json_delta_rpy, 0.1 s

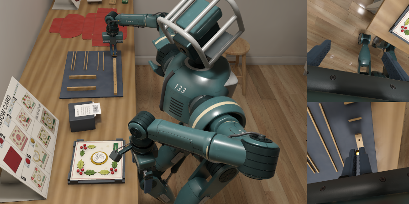R 171 -723 76, 0 0 -100, -98 21 0, 8. L 324 262 260, 0 0 -100, 0 -100 0, 110. Base. Camera 526 853 1084, -28 -71 -65, -94 33 4

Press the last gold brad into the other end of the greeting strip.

{"right": {"position": {"x": 15.0, "y": 20.5, "z": 8.2}, "rotation": {"roll": 0.2, "pitch": 0.0, "yaw": 2.3}, "grip": 0.00}}
